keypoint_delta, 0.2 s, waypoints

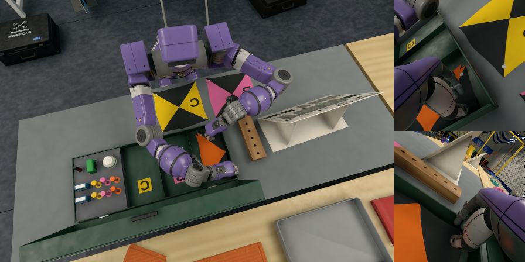R 118 982 206, 26 96 6, 93 -26 25, 19, tips 15 29 124, 21 64 125, 4 63 124, -13 64 121. L 69 980 392, 17 98 4, 95 -18 26, 19, tips 15 -30 124, 21 -64 125, 4 -64 125, -12 -64 122. Base. Camera 1022, -2 93 38, 100 2 0

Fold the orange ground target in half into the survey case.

R501480500494501499502499501t500500500i500500500m500504502r500499501 L495480500504499501496501499t500500500i500500500m500499500r500500500 B499500500
